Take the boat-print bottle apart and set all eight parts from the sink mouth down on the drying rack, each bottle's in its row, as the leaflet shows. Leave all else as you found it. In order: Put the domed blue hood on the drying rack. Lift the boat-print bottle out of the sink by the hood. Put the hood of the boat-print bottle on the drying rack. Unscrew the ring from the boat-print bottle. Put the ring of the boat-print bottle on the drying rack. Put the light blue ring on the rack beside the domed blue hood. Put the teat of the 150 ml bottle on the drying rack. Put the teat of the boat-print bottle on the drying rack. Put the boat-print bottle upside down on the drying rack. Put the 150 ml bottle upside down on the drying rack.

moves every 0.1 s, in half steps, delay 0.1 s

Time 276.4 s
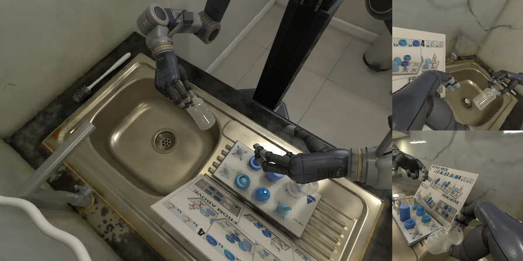C566 R497626334551576458484461409028t515523624i524567625m506566625r490543556l478542551e511646427 L546609295455551573584496554076t515499625i524408625m506407625r490460566l478460559e655605312

R501480507480504475500 L478508517525488507500
R498480507480504475500 L476506518525488507500
R498478507480504475500t502518495 L478506520525486507500
R501480507482506473500 L478508520525486507500
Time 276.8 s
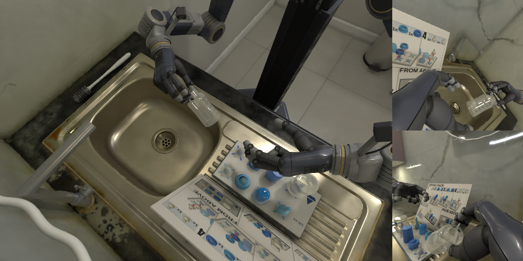C566 R497621335562558447473453416028t515523624i524567625m506566625r490543556l478542551e516648429 L540610299445533577579490560076t515499625i524408625m506407625r490460566l478460559e654610315

R504480507482506473500 L478508520525488507500
R504480507480504475500 L476508521525488507500
R502480506480504475500 L476508521525488507500e496526514
R501480507480504475500 L475508520525488507500e496524514
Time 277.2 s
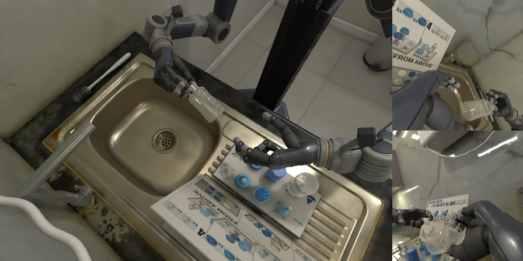C566 R498616335568540439461449423028t515524624i524567625m506566625r490543556l478542551e521650432 L535611302438517576574483565076t515499625i524408625m506407625r490460566l478460559e654617318

R502480506482504476500 L476506521525488507500e495524515
R501486504487504482500 L480502520518490505500e494518511
R500490503492502488500 L485500519508494503500e496508504
R500494503495500491500 L486498518504498502500
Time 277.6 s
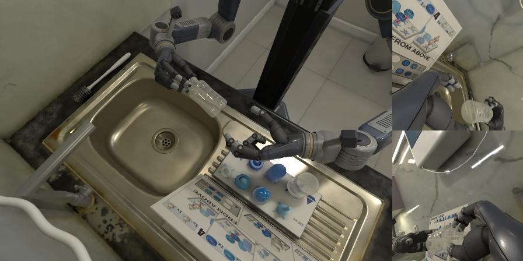C566 R498611336572517432449447433028t515524624i524567625m506566625r490543556l478542551e526652434 L529612306430498571569474567076t515499625i524408625m506407625r490460566l478460559e653622321

R500496503493500493500 L485498519504498502500
R501494504493502493500 L485498519507496502500
R503494503493502493500 L486498518
Rt503518496i498490497 L492498512503500500500
